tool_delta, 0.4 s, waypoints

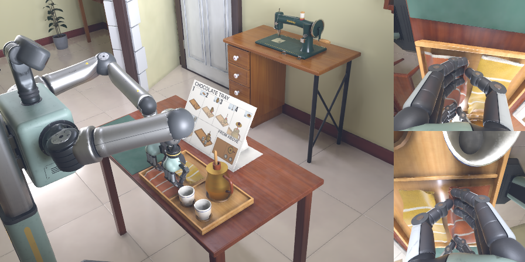R -166 1083 1318, -1 100 -2, -77 -2 -64, 0, tips 0 -21 142, 23 -7 143, 0 -4 145, -23 -6 144. L -250 1081 1436, -1 100 -1, 77 1 64, 0, tips 0 20 143, 23 6 144, 0 3 145, -23 6 143. Base. Camera 1883, -4 53 84, 100 8 0

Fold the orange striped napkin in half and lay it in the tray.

R500498500t500499500i500502501m500499500r500501501 L501502501t500494500i500494502m500497500r500494502
